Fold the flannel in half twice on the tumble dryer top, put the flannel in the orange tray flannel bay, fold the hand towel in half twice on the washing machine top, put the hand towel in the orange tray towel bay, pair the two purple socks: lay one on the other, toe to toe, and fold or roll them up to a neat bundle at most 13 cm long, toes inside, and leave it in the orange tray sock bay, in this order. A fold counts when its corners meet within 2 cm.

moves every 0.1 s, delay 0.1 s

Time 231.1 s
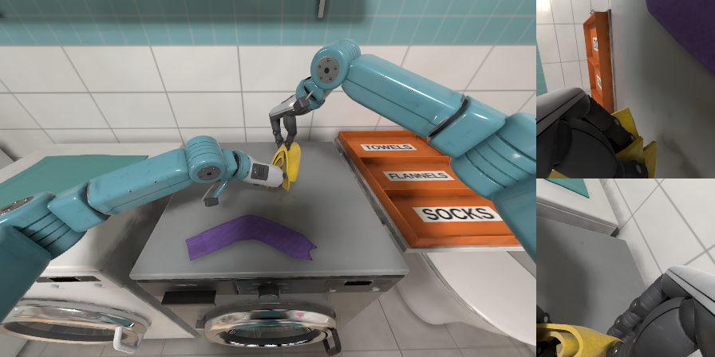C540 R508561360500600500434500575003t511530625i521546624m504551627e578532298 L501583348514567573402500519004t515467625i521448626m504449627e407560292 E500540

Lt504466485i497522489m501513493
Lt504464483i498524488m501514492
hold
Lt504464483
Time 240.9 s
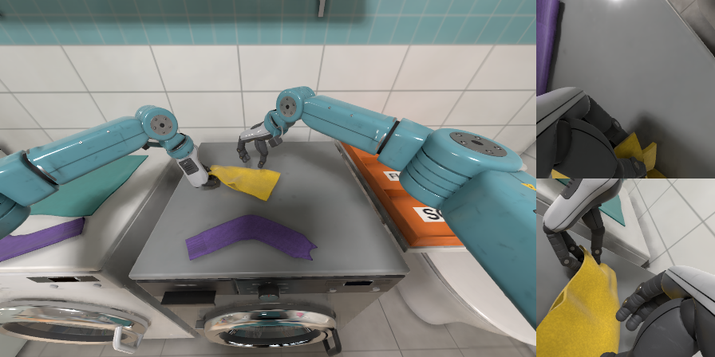C540 R488577363493599508418490556037t515521624i521573625m504573625e566538301 L453589360515567573463436567000t515465625i521451625m504449627e396546288 E500540

R509494493504513505500
R507495492503513505500
R506496492503512505500
R506497492503512505500
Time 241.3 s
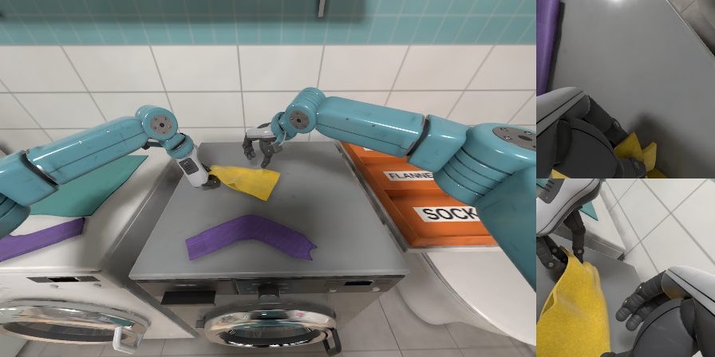C540 R491575361488598515430481569037t515521624i521573625m504573625e576535299 L453589361515567573463436567000t515465625i521451625m504449627e396546288 E500540

R504498492503512505500e512495496
R503499492503512505500
R501500492505512504500
R499502492506512503500
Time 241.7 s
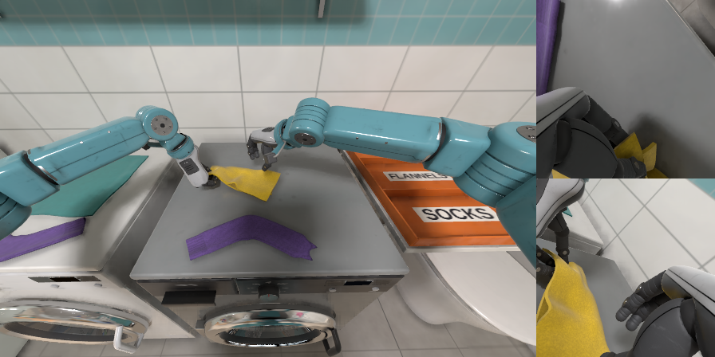C540 R493574358485596524445472579037t515521624i521573625m504573625e581535298 L453590361515567573463436567000t515465625i521451625m504449627e397546289 E500540

R496502492507512503500
R493502492507511503500
R491503492507511503500
R489504492507511503500
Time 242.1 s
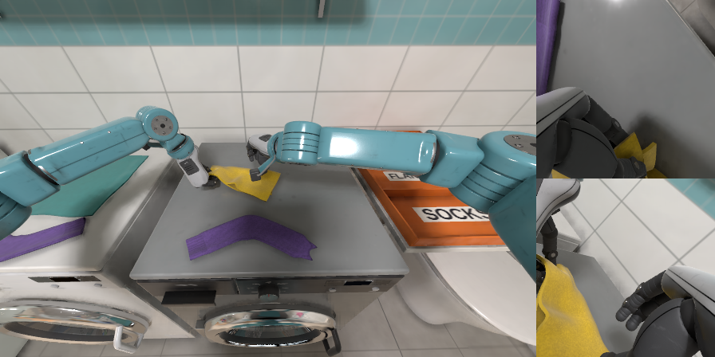C540 R490575355485592536460461583037t515521624i521573625m504573625e578539299 L453590361515567573463436567000t515465625i521451625m504449627e397546288 E500540

R488505491508511503500
R486506491508511503500e478508505
R484507491508511503500
R483506491508511502500
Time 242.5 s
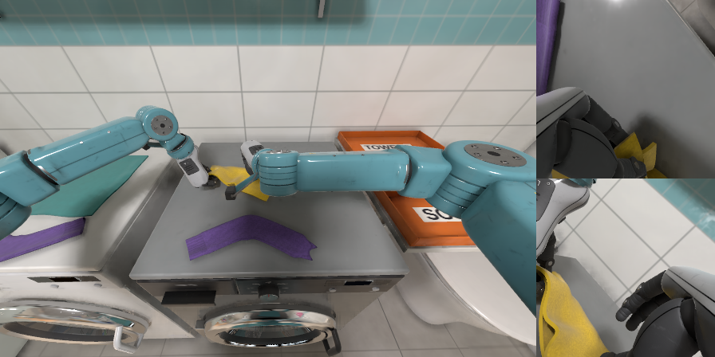C540 R485577351488587548476450583037t515521624i521573625m504573625e570543300 L453589361515567573463436567000t515465625i521451625m504449627e396546288 E500540

R484506491507510502500
R486506492506509502500
R489505495504507502500
R491504496503504501500
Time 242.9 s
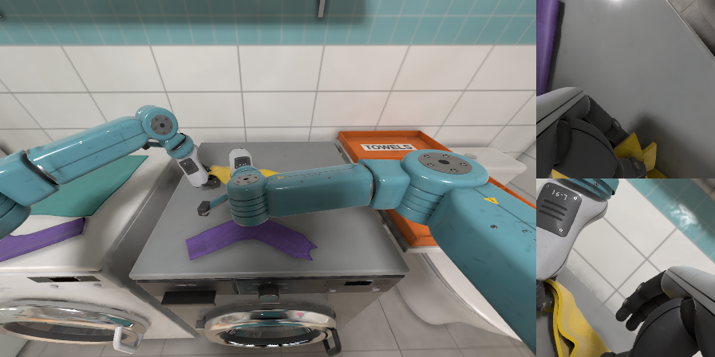C540 R479579348492582557489442581037t515521624i521573625m504573625e559547301 L453589361515567573463436567000t515465625i521451625m504449627e397546288 E500540

R495502498502502500500
hold
R500501500
hold
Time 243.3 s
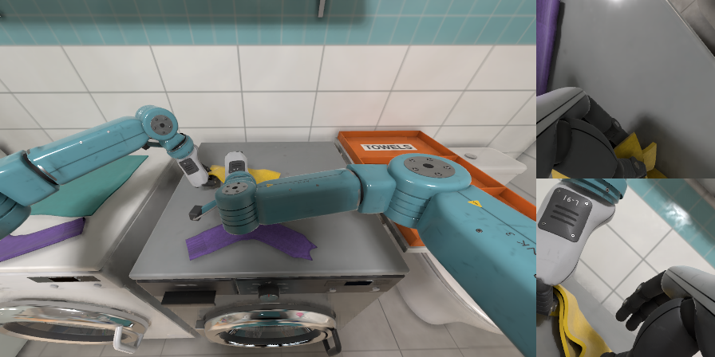C540 R477580348493581559490441580037t515521624i521573625m504573625e557548301 L453589361515567573463436567000t515465625i521451625m504449627e396546288 E500540

hold
hold
R499501500500501500500
R496503501
R494505501501502500500
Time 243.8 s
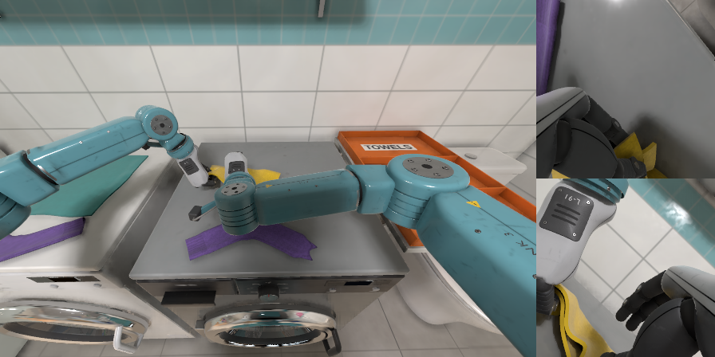C540 R477580348494581559491441580037t515521624i521573625m504573625e555549301 L453589361515567573463436567000t515465625i521451625m504449627e396546288 E500540

R493506501502503500500
R492506502503504500500
R492507503503504500500
R493508503503504500500e488513496
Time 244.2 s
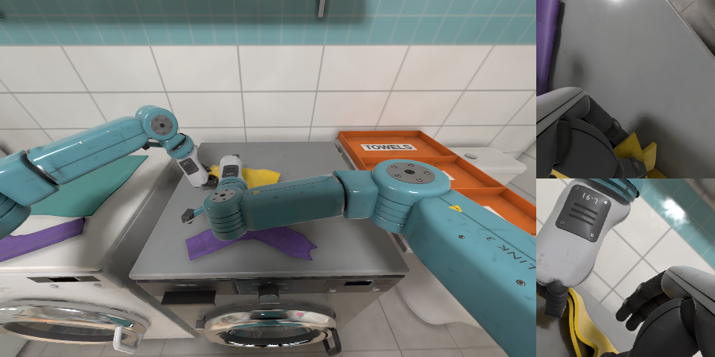C540 R474583349497579562495438579037t515521624i521573625m504573625e550551300 L453589361515567573463436567000t515465625i521451625m504449627e397546288 E500540

R495507503503504501500
R497507503503504501500e491514496
R498507505503503500500
R500508508e497513497
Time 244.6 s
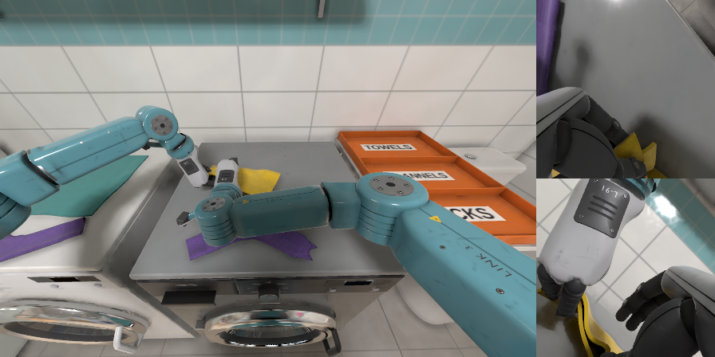C540 R472586351500576565500435576037t515521624i521573625m504573625e546557298 L453589361515567573463436567000t515465625i521451625m504449627e397546288 E500540

R502506511500501500500
R503505512e502510498
R503502513
R503501512e503507498
